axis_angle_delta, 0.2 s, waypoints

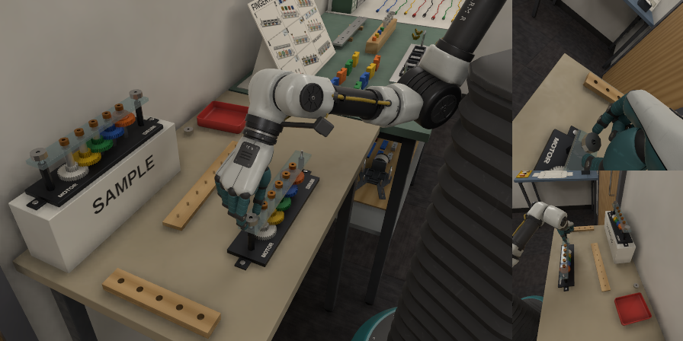R 507 -206 90, 0 -1 -100, 87 50 -1, 17, tips 14 24 124, 16 66 125, 6 45 69, -10 41 62, -22 41 56. Base. Camera 765 300 608, -38 -71 -59, -88 47 0

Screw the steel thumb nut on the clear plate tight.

position: 0.0 0.0 0.0; gripper: 1.3; thumb: -1.4 0.4 0.0; index: 1.3 -0.4 0.0; middle: 0.0 0.0 0.0; ring: 0.0 0.0 0.0; little: 0.0 0.0 0.0
base: 0.0 0.0 0.0
